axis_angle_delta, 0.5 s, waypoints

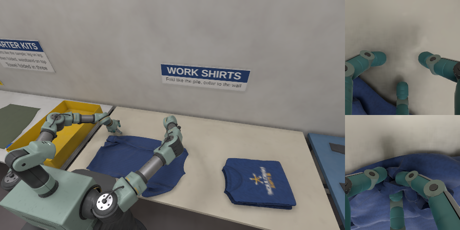R 625 -294 30, 0 0 -100, -82 -58 0, 18, tips 0 -32 146, 7 -6 145, -9 -6 145. L 688 175 28, 42 0 -91, 91 0 42, 49, tips 0 32 146, 28 -17 147, -28 -16 147. Base. Camera -148 -550 1045, 72 22 -66, 25 -97 -4

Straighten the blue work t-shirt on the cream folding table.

right position: 0.0 0.0 0.0; gripper: 6.5; thumb: 0.0 0.1 0.0; index: 3.1 3.4 -0.4; middle: -2.8 3.4 -0.3
left position: 0.0 0.0 0.0; thumb: 0.0 0.0 0.0; index: 0.0 0.0 0.0; middle: 0.0 0.0 -0.1
base: 0.0 0.0 0.0
